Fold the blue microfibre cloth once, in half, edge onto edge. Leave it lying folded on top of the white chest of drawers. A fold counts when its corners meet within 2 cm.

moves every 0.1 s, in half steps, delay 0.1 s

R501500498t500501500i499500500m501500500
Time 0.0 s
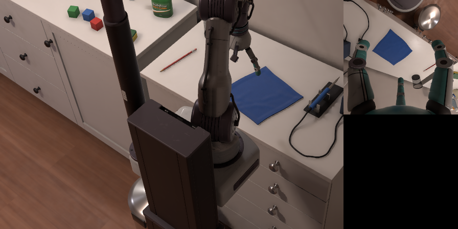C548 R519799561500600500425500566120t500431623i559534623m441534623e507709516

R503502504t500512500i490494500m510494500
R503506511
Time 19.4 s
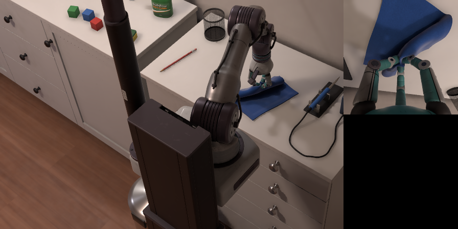C548 R539854587500600500445500583004t500491620i507504620m492504620e525755551

R513524480
R508520484
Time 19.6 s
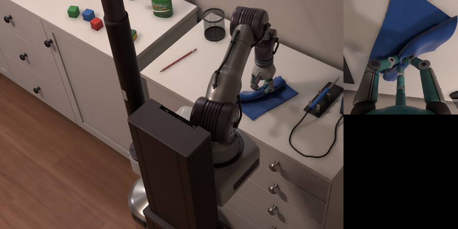C548 R540856585500600500445500583004t500491620i507504620m492504620e526755551

R506514489
hold
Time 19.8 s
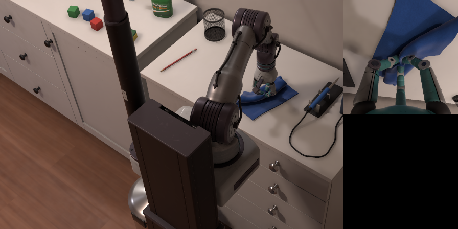C548 R542859584500600500445500583004t500491620i507504620m492504620e527757551

R502502496
R499500497
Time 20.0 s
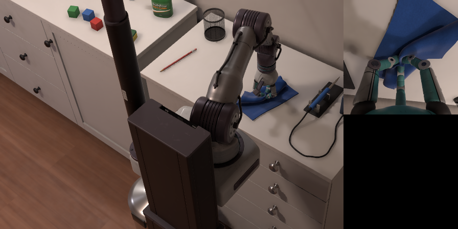C548 R542860583500600500445500583004t500491620i507504620m492504620e528757551

hold
hold
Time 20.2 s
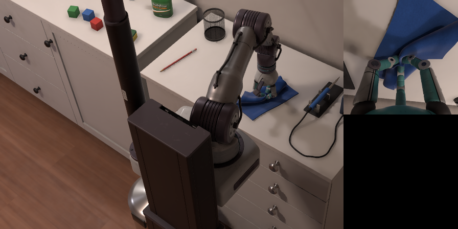C548 R542860583500600500445500583004t500491620i507504620m492504620e528757551

R503498495
R506500492
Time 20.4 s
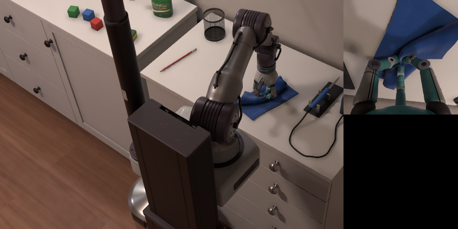C548 R542860583500600500445500583004t500491620i507504620m492504620e528757550

R507500490
R506500489
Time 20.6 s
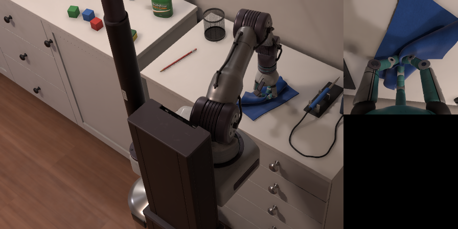C548 R543860582500600500445500583004t500491620i507504620m492504620e528757550

hold
hold
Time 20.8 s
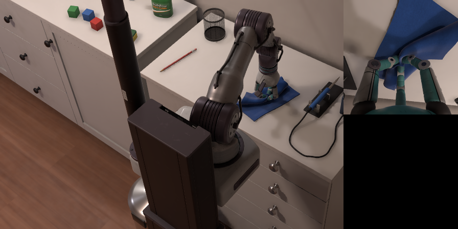C548 R543860582500600500445500583004t500491620i507504620m492504620e529757550

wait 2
R501490498
R501482498
